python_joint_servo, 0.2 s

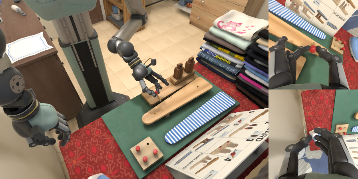R joints 112 25 -123 89 -66 20 54, 584 -171 294, 0 1 -100, -16 99 1, 6, tips 0 -13 145, 23 11 146, 0 11 146, -23 11 146. L joints -13 24 -45 122 70 -45 106, 459 227 140, 77 24 -59, 48 -83 27, 12, tips 0 15 144, 23 -78 145, 0 -15 146, -23 -78 145. Torso joints 826. Camera 868 -22 730, -61 22 -76, 41 91 -6
right.servo_j([1.951, 0.435, -2.151, 1.557, -1.156, 0.351, 0.938])
right.gripper.move(0.006)
right.move_thumb(0.000, -0.013, 0.145)
right.move_index(0.023, 0.011, 0.146)
right.move_middle(0.000, 0.011, 0.146)
right.move_ring(-0.023, 0.011, 0.146)
left.servo_j([-0.219, 0.416, -0.783, 2.132, 1.223, -0.792, 1.847])
left.gripper.move(0.012)
left.move_thumb(0.000, 0.015, 0.144)
left.move_index(0.023, -0.078, 0.145)
left.move_middle(0.000, -0.015, 0.146)
left.move_ring(-0.023, -0.078, 0.145)
torso.move(0.826)

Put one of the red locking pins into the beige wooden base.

left.servo_j([-0.333, 0.455, -0.775, 2.149, 1.207, -0.613, 1.860])
left.gripper.move(0.000)
left.move_thumb(0.000, -0.006, 0.135)
left.move_middle(0.000, 0.016, 0.130)
